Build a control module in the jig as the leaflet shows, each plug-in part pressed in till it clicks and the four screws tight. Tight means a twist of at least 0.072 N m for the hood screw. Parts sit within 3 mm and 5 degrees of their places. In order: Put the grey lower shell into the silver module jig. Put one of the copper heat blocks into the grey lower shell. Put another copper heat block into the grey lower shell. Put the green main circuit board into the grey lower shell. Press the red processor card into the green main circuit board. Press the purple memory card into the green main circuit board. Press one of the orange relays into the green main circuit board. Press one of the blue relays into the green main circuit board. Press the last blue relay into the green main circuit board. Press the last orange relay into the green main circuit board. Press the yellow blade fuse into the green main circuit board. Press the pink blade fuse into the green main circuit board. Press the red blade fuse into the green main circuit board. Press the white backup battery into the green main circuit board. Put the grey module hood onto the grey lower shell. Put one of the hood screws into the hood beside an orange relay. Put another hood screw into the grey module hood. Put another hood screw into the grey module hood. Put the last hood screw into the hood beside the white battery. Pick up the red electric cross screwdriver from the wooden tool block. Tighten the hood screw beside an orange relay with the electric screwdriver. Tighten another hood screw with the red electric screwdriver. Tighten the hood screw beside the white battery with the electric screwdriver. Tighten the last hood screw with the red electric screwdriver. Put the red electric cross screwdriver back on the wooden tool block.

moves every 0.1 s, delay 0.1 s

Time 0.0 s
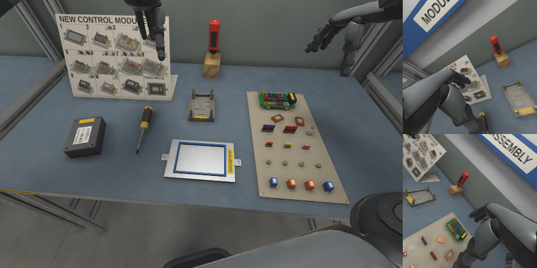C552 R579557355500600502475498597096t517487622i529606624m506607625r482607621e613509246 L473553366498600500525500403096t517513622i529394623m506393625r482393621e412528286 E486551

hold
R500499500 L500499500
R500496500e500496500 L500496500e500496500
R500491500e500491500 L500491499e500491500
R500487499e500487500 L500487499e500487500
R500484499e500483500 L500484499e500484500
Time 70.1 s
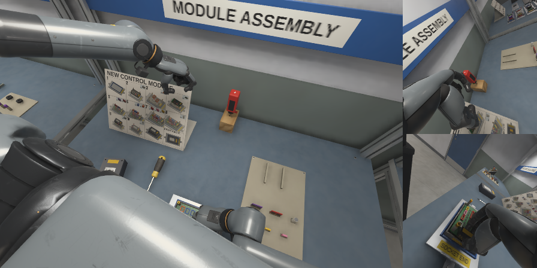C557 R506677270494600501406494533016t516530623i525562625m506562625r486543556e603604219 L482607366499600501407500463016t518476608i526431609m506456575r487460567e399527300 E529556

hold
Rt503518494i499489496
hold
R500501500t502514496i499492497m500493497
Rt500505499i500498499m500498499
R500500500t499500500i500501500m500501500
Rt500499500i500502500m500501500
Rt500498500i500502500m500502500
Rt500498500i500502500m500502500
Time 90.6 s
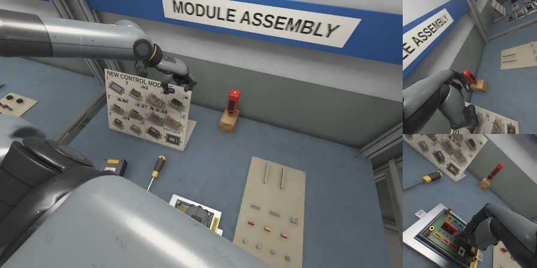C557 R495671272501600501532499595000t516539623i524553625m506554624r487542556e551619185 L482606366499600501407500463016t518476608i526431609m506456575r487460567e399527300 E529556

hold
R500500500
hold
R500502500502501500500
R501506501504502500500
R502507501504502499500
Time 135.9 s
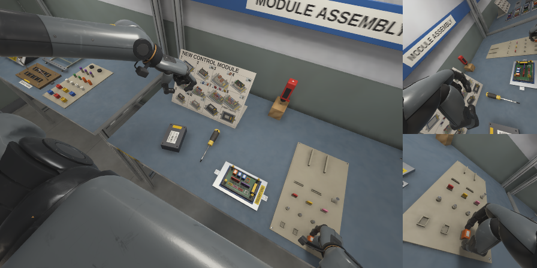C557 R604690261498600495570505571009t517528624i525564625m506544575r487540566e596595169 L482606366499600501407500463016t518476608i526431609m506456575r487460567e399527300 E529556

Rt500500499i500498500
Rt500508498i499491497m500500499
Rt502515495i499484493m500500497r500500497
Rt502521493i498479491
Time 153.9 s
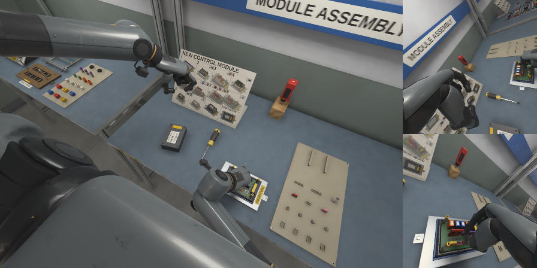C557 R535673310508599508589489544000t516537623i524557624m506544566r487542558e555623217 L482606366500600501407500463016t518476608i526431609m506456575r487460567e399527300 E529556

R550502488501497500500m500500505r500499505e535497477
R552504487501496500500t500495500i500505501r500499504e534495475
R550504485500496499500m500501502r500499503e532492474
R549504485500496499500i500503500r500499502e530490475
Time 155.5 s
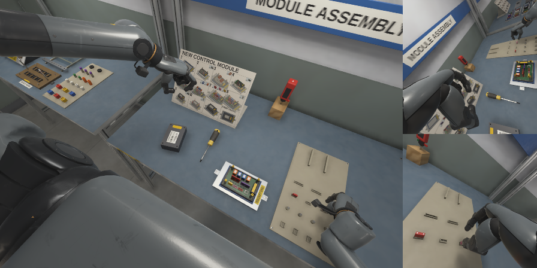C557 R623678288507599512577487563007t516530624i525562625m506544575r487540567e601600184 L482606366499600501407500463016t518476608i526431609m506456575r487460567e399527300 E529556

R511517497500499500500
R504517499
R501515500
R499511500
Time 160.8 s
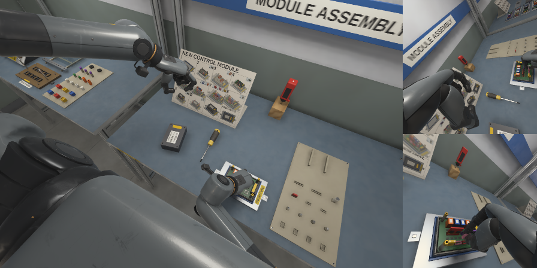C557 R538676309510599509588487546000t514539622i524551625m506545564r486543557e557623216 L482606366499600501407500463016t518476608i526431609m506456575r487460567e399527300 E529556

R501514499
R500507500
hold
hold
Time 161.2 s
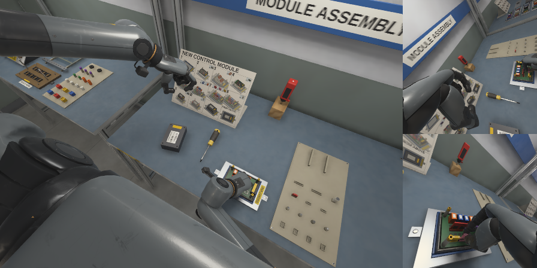C557 R538683309509599509588487546000t515539622i524551625m506545564r486543557e557623216 L482606366499600501407500463016t518476608i526431609m506456575r487460567e399527300 E529556

hold
R501501500499502499500
R501502500499505498500
R500503500500505498500
R500503500500503499500
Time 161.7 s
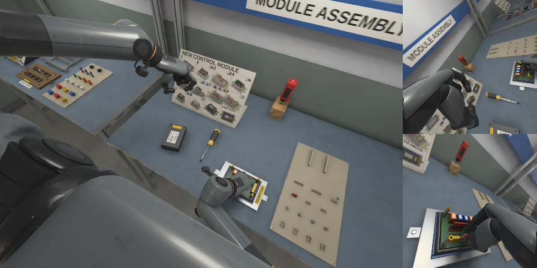C557 R538683309510599509589487544000t515539622i524551625m506545564r486543557e555623217 L482606366499600501407500463016t518476608i526431609m506456575r487460567e399527300 E529556

hold
hold
R500500500
hold
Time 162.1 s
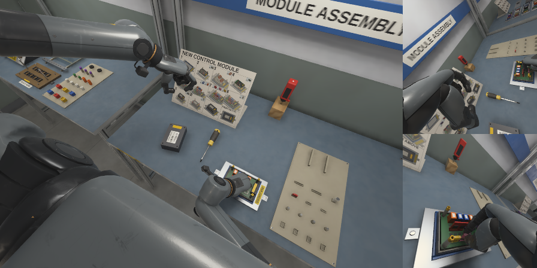C557 R538684309512599508590486540000t515538622i524551625m506545564r486543557e554623218 L482606366499600501407500463016t518476608i526431609m506456575r487460567e399527300 E529556

Rt511520492i498478488
R499502500
R499504500500499500500
R500506500
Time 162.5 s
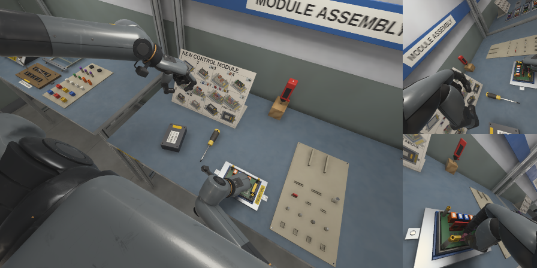C557 R538684309512599508590486540000t516538623i524552625m506545564r486543557e554623218 L482606366499600501407500463016t518476608i526431609m506456575r487460567e399527300 E529556

R500507500
R500509500
R500511500
hold
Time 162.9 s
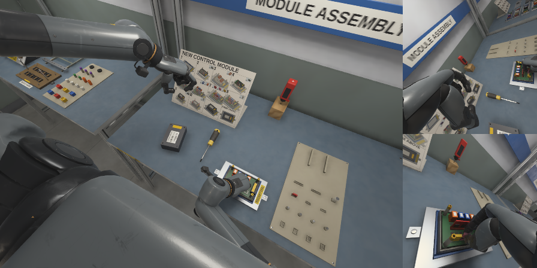C557 R538685310512599509590485541000t516539622i524552625m506545564r486543557e554623219 L482606366499600501407500463016t518476608i526431609m506456575r487460567e399527301 E529556

Rt504518493i498478489
hold
hold
R500503498t505514495i499483492
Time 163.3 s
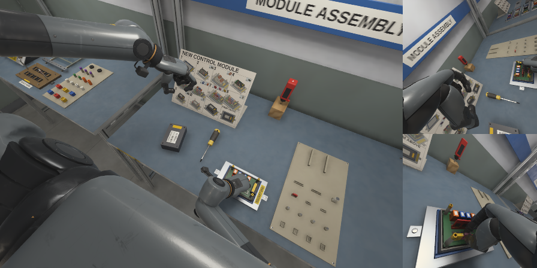C557 R538686309512599509590485541000t514539622i524552625m506545564r486543557e554623219 L482606366499600501407500463016t518476608i526431609m506456575r487460567e399527301 E529556

R500500498t502505499i500494498e504500500
R500500499500500500500t500499500i500501500
R500501499t500499500i500501500
Rt501498500i500502500
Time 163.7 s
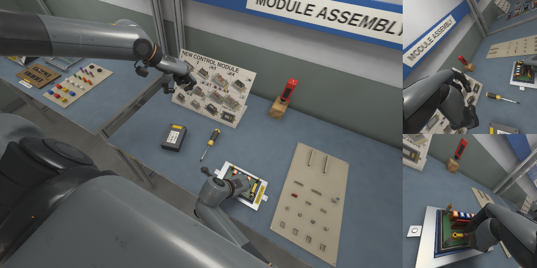C557 R538686309512599509590486541000t513538622i524553625m506545564r486543557e555623218 L482606366499600501407500463016t518476608i526431609m506456575r487460567e399527300 E529556

Rt501498500i500502500
Rt501498500
hold
R500494500t500501500i500501499
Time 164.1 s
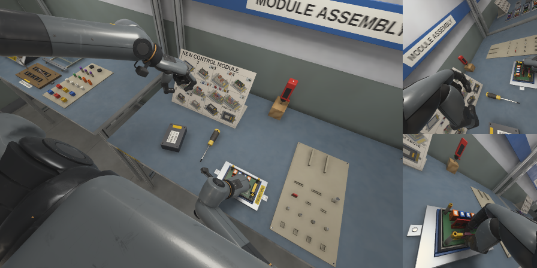C557 R538686309512599509590486541000t514536622i524556625m506545564r486543557e555623218 L482606366499600501407500463016t518476608i526431609m506456575r487460567e399527300 E529556

R500483500t500502500
R502473500
R505467499t501500500i500502500m500499504r500499503
R515471498500498500500t501498501m500499507r500498506
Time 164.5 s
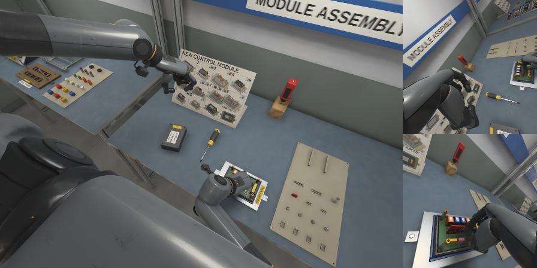C557 R538679309512599509590486541000t514537622i524557624m506545564r486543557e556623217 L482606366499600501407500463016t518476608i526431609m506456575r487460567e399527300 E529556

R532483497500496500500t502497501m500498507r500497507
R545496494500495500500t502494501i501505501m500500506r500499506e534497481
R551503492500494500500t501495501m500500505r500500504e538494478
R553505491500493500500e537491477
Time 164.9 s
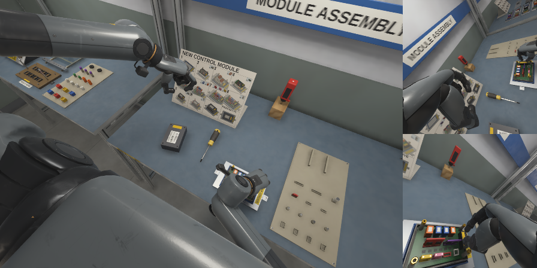C557 R551672307511599509588486545000t516534623i525559625m506543571r487540564e565622211 L482606366500600501407500463016t518476608i526431609m506456575r487460567e399527300 E529556

R552505492501494500500t500498500r500500502e534490477
R551505493501494500500e532488479
R551506493500494501500e531486481
R551506494500494501500e529484483
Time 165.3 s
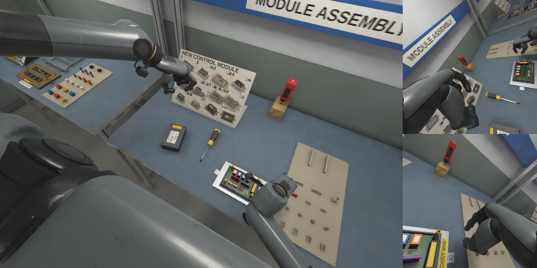C557 R573674304510599511583486554006t516531624i525563625m506544575r487541567e580618202 L482606366499600501407500463016t518476608i526431609m506456575r487460567e399527300 E529556

R552506494501494500500e528483485
R545508495501494500500
R534512496501496500500
R522515497500498500500
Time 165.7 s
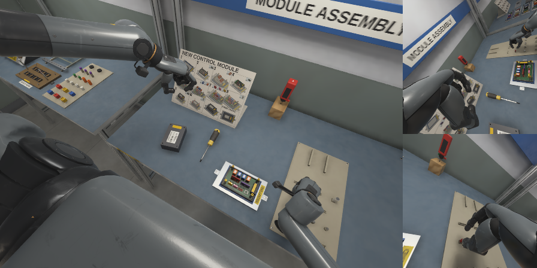C557 R595677302508599512578487562006t516530623i525563625m506544575r487540567e592611195 L482606366499600501407500463016t518476608i526431609m506456575r487460567e399527300 E529556

R511518498500499500500
R504517500
R501515500
R500510500
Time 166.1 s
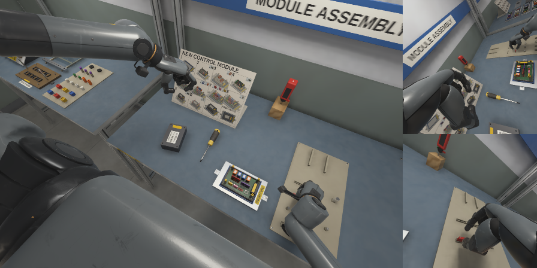C557 R601685301507599512576486563006t516530623i525563625m506544575r487541567e593611195 L482606366499600501407500463016t518476608i526431609m506456575r487460567e399527300 E529556

hold
hold
hold
R500504499500499500500
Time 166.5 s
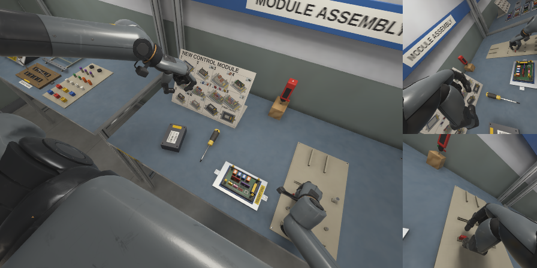C557 R601687301507599513576486563006t516530623i525563625m506544575r487541567e592611196 L482606366499600501407500463016t518476608i526431609m506456575r487460567e399527300 E529556

R501508499
R501509499
R500507499
R500504500
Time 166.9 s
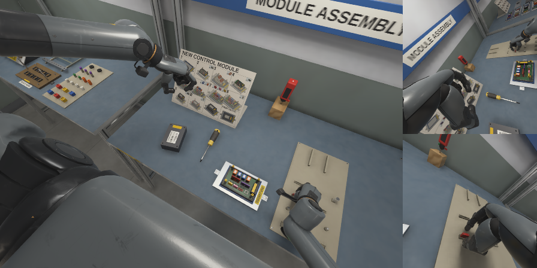C557 R602690301507599513576486564006t516530623i525563625m506544575r487541567e592612196 L482606366499600501407500463016t518476608i526431609m506456575r487460567e399527300 E529556

hold
R500500500
Rt500503500i499496499
Rt500505500i499494499
R500501499
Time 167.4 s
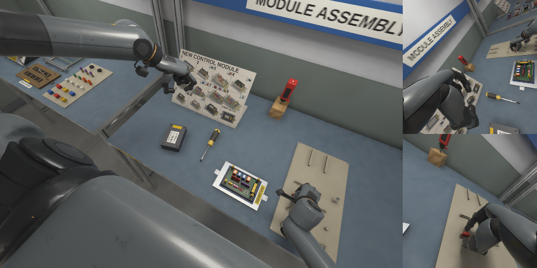C557 R602691301507599513576486564006t516531623i525562625m506544575r487541567e591612197 L482606366499600501407500463016t518476608i526431609m506456575r487460567e399527300 E529556

Rt500504500i499496500
Rt500504500i499497500
Rt500504500i499496500
Rt500504500
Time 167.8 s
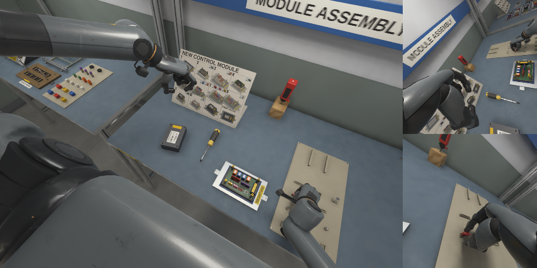C557 R601691301507599513576486564000t517536624i524556625m506544575r487541567e591612197 L482606366499600501407500463016t518476608i526431609m506456575r487460567e399527300 E529556

Rt501503499i500496499
Rt502511496i499489495m500500498r500500498
Rt503519492i499481490m500500497r500500497
Rt503521491i498480490
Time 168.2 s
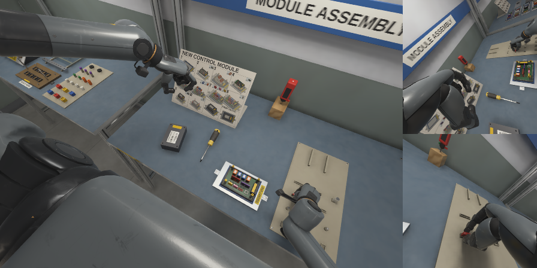C557 R602691301507599513576486564000t516538623i524554625m506544574r487541567e591612197 L482606366499600501407500463016t518476608i526431609m506456575r487460567e399527300 E529556

Rm500500497r500500497
Rm500500497r500500497
Ri498480490m500500497
Rm500500497r500500497
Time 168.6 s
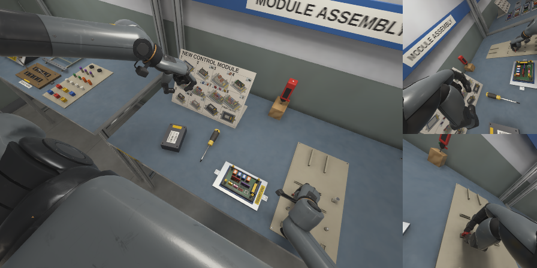C557 R601691301507599513576486564000t515540623i524554624m506544571r487541563e591612197 L482606366499600501407500463016t518476608i526431609m506456575r487460567e399527300 E529556

hold
Rm500500497r500500497
R500498500
R500488499m500500497r500501498e507495497
R500477499
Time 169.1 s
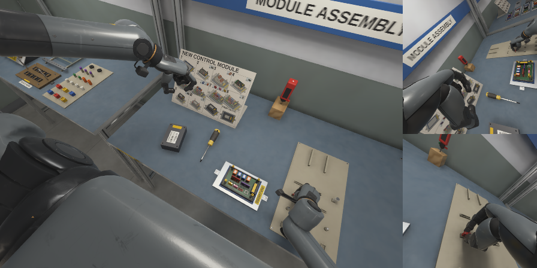C557 R601691301507599513576486564000t515540623i524554624m506544566r487541559e591612197 L482606366499600501407500463016t518476608i526431609m506456575r487460567e399527300 E529556

R495469499
R486466500500501500500t507518493i498480490m500501499r500501499
R469474503500503500500
R454485504499505500500e482513508
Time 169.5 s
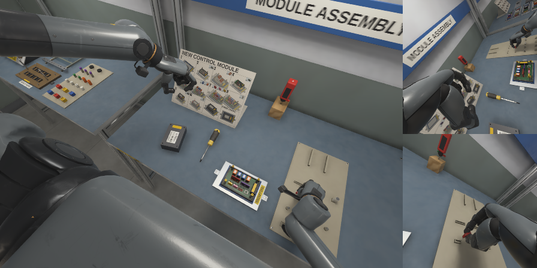C557 R599678301507599513576486563000t513541622i524553624m506544564r487542557e593610194 L482606366499600501407500463016t518476608i526431609m506456575r487460567e399527300 E529556

R447490505499506500500e477515513
R446492506500505500500e473516515
R446493506500505500500t509518493e470516516
R446494505500505500500e469515518
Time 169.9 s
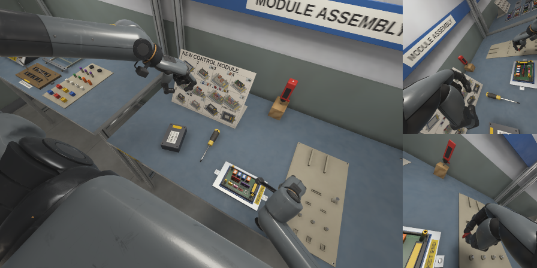C557 R577673302508599512581486557000t513541622i524553624m506545564r486542557e584616198 L482606366499600501407500463016t518476608i526431609m506456575r487460567e399527300 E529556

R447493504500505500500e468512519
R449493504500505500500e467510519
R454497504500505500500e470507518
R461502503500504500500
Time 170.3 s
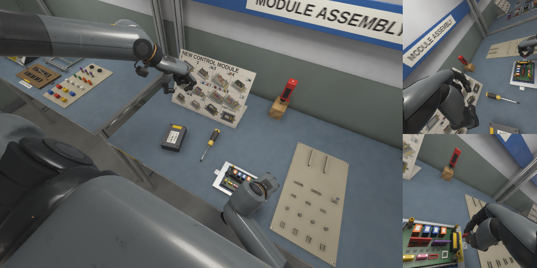C557 R557670304509599512585486551000t514540622i524553624m506545564r486542557e570621205 L482606366499600501407500463016t518476608i526431609m506456575r487460567e399527300 E529556

R476511502
R489518501499501501500
R498521500
R500521499t510518493
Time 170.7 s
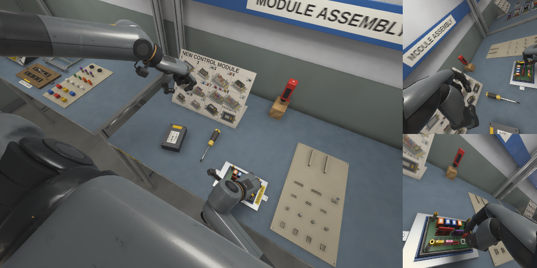C557 R543673305510599511587486547000t514540622i524553624m506545564r486542557e562623210 L482606366499600501407500463016t518476608i526431609m506456575r487460567e399527300 E529556

R501518499
R501514500
R501508500
hold
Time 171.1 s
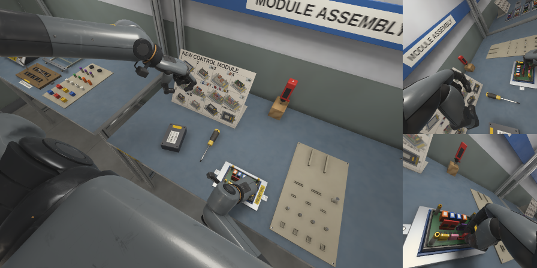C557 R542682305509599510587487547000t515540623i524553624m506545564r486542557e561623211 L482606366499600501407500463016t518476608i526431609m506456575r487460567e399527300 E529556

hold
hold
R501502501499502501500
R502503503497503502500
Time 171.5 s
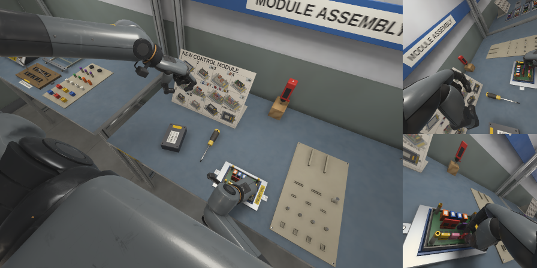C557 R543683305509599510587487547000t515540623i524553624m506545564r486542557e561623210 L482606366499600501407500463016t518476608i526431609m506456575r487460567e399527300 E529556

R501503503496503502500
R501503502497502501500
hold
R500501500500501500500
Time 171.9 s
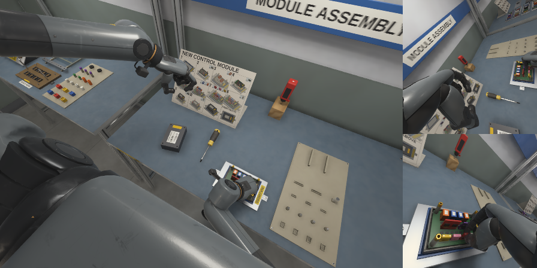C557 R543685305507600505589491544000t515540623i524553624m506545564r486542557e559623213 L482606366499600501407500463016t518476608i526431609m506456575r487460567e399527300 E529556

hold
hold
R500502500t509519492i498480490
R501504500499499501500
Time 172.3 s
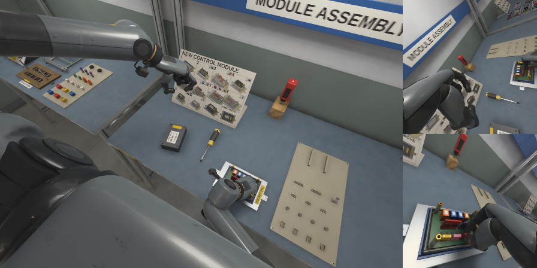C557 R543685306507600505590491543000t515540623i524553624m506545564r486542557e558623213 L482606366499600501407500463016t518476608i526431609m506456575r487460567e399527300 E529556

R501506499
R501507499
R501508499
R500509500
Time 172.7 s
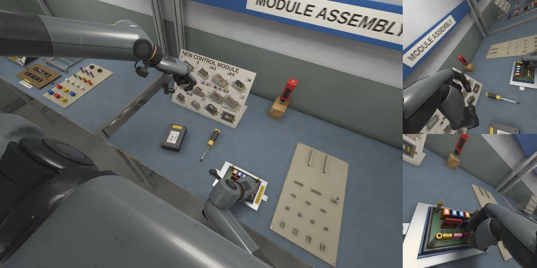C557 R543686306507600505589492544000t515540622i524553624m506545564r486542557e559623214 L482606366499600501407500463016t518476608i526431609m506456575r487460567e399527301 E529556

R500509500
hold
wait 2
R500503499t505510497i499489495
R500501498t499500500i500499500
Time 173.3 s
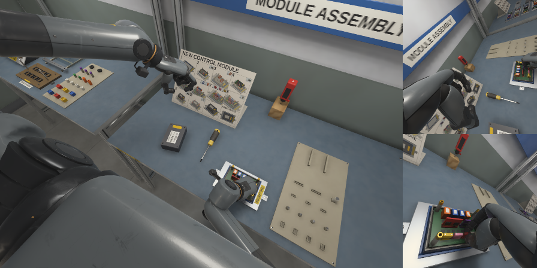C557 R543687306507600505589492544000t515540622i524553624m506545564r486542557e559623214 L482606366499600501407500463016t518476608i526431609m506456575r487460567e399527301 E529556

R500501498t500499500i500501500
Rt500498500i500501500
Rt501498500i500502500
R501501499
